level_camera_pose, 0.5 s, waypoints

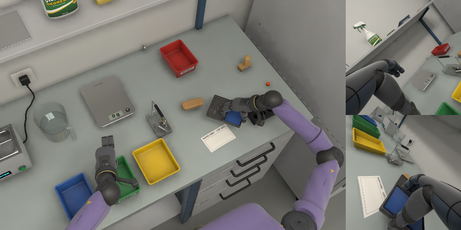R 291 1302 726, -5 100 2, -92 -5 39, 67, tips 17 -2 106, 26 80 107, 7 80 107. L -162 1139 485, -9 89 44, 19 45 -87, 83, tips 16 11 104, 26 -92 107, 7 -92 107. Camera 1393, 3 87 49, 100 -4 0
R573825431495600502408495539067t500500500i500500500m500500500 L459785371491589544519545413083t500500500i500500500m500500500

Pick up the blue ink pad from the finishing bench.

R583830408494600499400494495052t501527501i500480498m500489500
